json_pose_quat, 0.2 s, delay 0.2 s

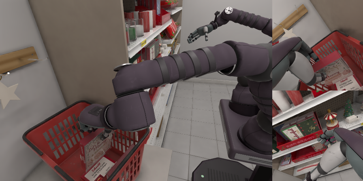R 370 -421 442, 30 76 -57, 90 -42 -9, 114, tips 15 -24 137, 21 109 141, 4 109 141, -13 110 136, -28 111 118. L 670 501 335, 38 -11 -92, -89 25 -39, 14, tips 14 -14 139, 15 -47 141, 7 -38 65, -9 -37 57, -23 -36 52. Camera 391 808 694, 33 -81 -49, -94 -33 -8
{"right": {"position": [0.370, -0.421, 0.442], "rotation": [0.280, -0.759, -0.459, -0.368], "gripper": 0.114, "thumb": [0.015, -0.024, 0.137], "index": [0.021, 0.109, 0.141], "middle": [0.004, 0.109, 0.141], "ring": [-0.013, 0.110, 0.136], "little": [-0.028, 0.111, 0.118]}, "left": {"position": [0.670, 0.501, 0.335], "rotation": [0.119, -0.593, 0.780, -0.160], "gripper": 0.014, "thumb": [0.014, -0.014, 0.139], "index": [0.015, -0.047, 0.141], "middle": [0.007, -0.038, 0.065], "ring": [-0.009, -0.037, 0.057], "little": [-0.023, -0.036, 0.052]}}

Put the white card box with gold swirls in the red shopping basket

{"right": {"rotation": [0.281, -0.759, -0.459, -0.368]}, "left": {"position": [0.678, 0.499, 0.269], "rotation": [0.086, -0.602, 0.786, -0.113], "gripper": 0.000, "thumb": [0.017, -0.051, 0.130], "index": [0.024, -0.011, 0.116]}}
